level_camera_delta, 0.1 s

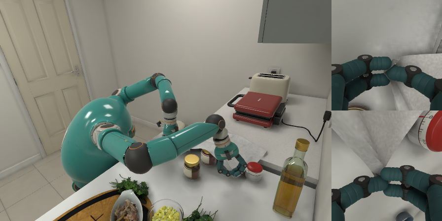R 241 563 561, 35 92 -15, 93 -36 -2, 0, tips 0 -7 129, 12 1 130, -12 3 130. L -7 577 781, 0 100 1, 63 -1 78, 0, tips 0 9 129, 12 -3 130, -12 -3 130. Camera 614, -3 43 90, 100 7 0

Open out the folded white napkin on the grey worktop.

R499501499t500506496i500496497m500494497 L499501499500500500500t500493496i500506497m500505497
